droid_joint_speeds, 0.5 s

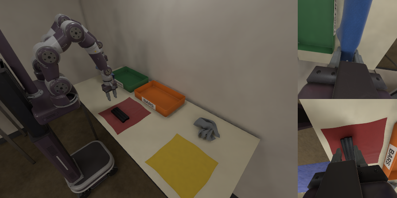R joints 2 4 46 111 0 18 -92, 337 -198 132, 0 0 -100, 100 0 0, 40. L joints -2 42 -5 104 1 38 -88, 488 170 179, 0 -1 -100, -100 0 0, 39. Torso joints 806. Base. Camera -16 -990 760, 53 58 -62, 73 -69 -3

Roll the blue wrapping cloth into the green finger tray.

[0.00, 0.01, 0.00, -0.01, 0.00, 0.00, 0.00, 0.57, 0.00, 0.01, 0.00, -0.01, 0.00, 0.00, 0.00, 0.65, 0.000, 0.011, -0.007, 0.000]
